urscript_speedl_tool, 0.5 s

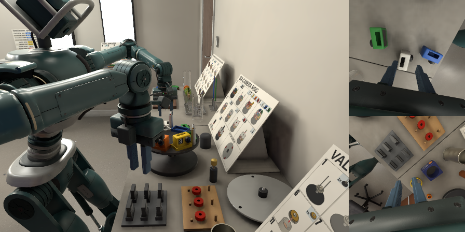R -85 306 459, 0 100 0, 88 0 -48, 24. L -50 403 1043, 0 100 0, -100 0 -7, 42. Base. Camera 505, -1 37 93, 100 2 0

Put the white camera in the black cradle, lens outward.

speedl(in_tool([0.000, 0.000, 0.000, 0.00, 0.00, 0.00]), a=5) # right
rq_move(199) # right
speedl(in_tool([-0.042, -0.009, 0.043, 0.00, 0.01, -0.02]), a=5) # left
rq_move(157) # left
set_base([0.000, 0.000, 0.000])
